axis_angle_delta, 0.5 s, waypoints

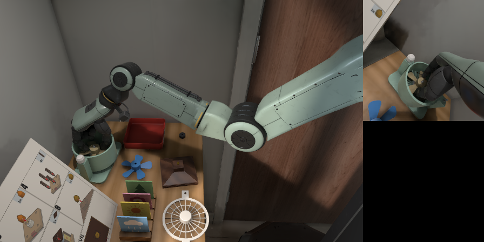R 764 -163 823, 3 0 -100, 98 19 3, 21, tips 19 28 148, 20 84 150, 8 52 90, -13 48 80. Base. Camera 468 411 1426, 3 -76 -65, -100 -4 0

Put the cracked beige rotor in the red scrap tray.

position: 0.1 -0.1 -0.4; gripper: 2.1; thumb: 0.0 -0.1 0.0; index: 0.0 0.1 0.0; middle: -0.1 0.0 0.0; ring: 0.0 0.0 0.0
base: 0.0 0.0 0.0
